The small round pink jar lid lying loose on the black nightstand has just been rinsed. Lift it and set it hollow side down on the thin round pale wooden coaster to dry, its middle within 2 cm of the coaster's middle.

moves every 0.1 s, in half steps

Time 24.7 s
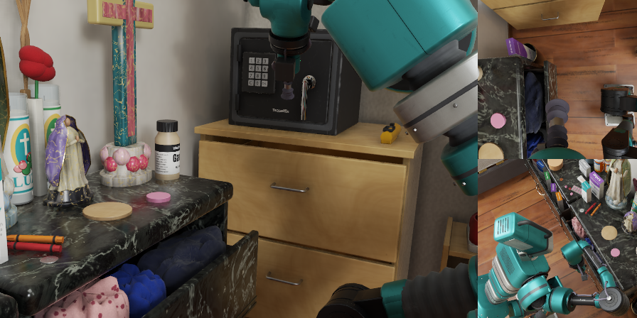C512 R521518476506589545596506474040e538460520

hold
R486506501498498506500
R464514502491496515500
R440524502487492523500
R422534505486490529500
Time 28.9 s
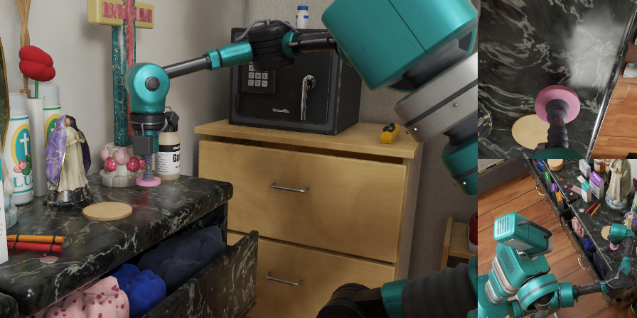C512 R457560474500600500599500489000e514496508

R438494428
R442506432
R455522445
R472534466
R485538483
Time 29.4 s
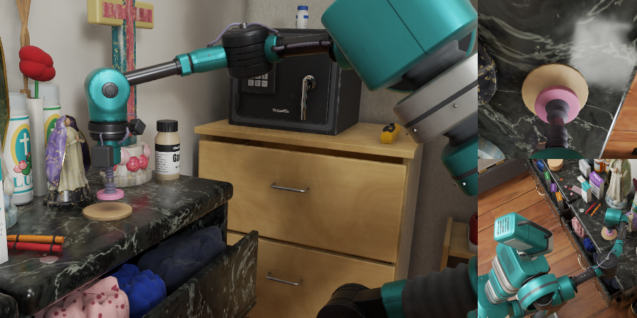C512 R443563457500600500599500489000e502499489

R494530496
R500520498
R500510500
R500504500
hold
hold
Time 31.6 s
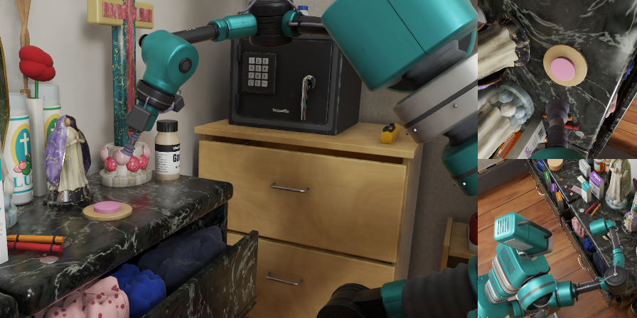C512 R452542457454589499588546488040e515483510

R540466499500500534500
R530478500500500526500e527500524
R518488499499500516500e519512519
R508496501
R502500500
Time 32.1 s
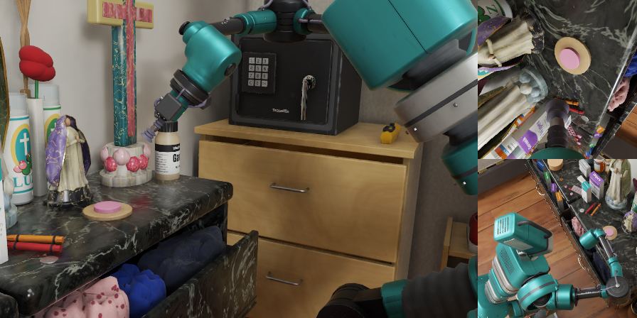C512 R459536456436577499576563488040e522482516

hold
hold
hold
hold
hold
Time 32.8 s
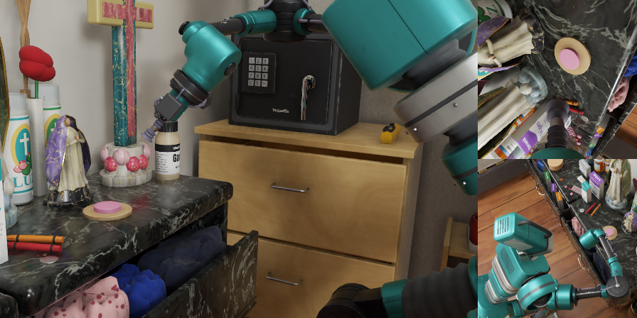C512 R459536456436577499577563488040e522482516

done
